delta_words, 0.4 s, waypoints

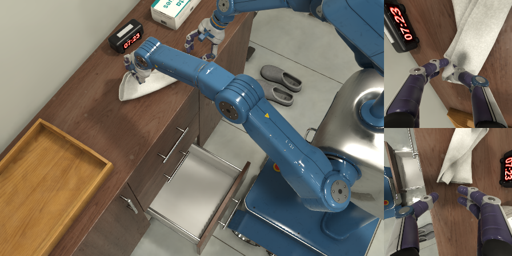R -7 1070 820, -47 88 -12, -73 -31 61, 36, tips 0 -27 145, 12 26 147, -12 26 146. L -225 1078 746, -36 88 32, 41 46 -79, 6, tips 0 8 145, 12 -6 147, -12 -24 147. Camera 1955, -2 90 44, 100 2 0

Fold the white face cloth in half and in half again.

R right 0 open 1t500500500i500501500m500501500 L right 3 up 11 near 4 tipnear 1 cw 2 close 6t500497499i500506497m500500500
